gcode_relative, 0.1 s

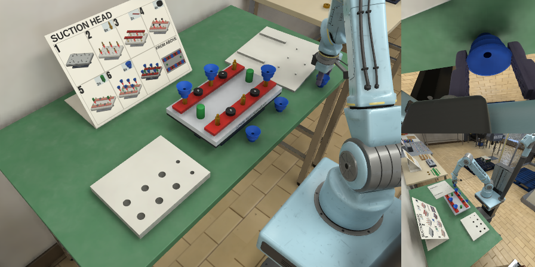R 354 -380 33, 0 1 -100, -2 -100 -1, 43. Base. Camera 31 583 769, 46 -50 -73, -74 -67 0

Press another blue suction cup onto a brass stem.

G91 G1 X0.8 Y0.6 Z2.1 A0.0 B0.0 C0.0 S33.0
